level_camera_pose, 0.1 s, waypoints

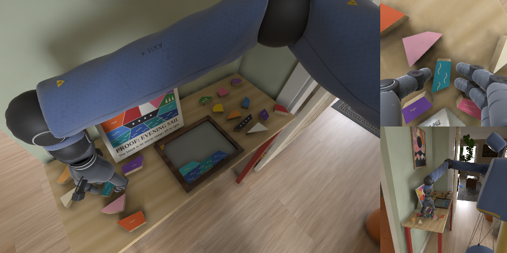R -225 603 204, 0 100 0, -99 0 12, 43, tips 0 -34 176, 15 32 178, -15 32 178. Base. Camera 629, 5 80 60, 100 -7 0
R444651301500600500401500512043t500500500i500500500m500500500 B500500500

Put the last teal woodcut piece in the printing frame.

R444651301500600500401500512034t500505500i500495500m500496500
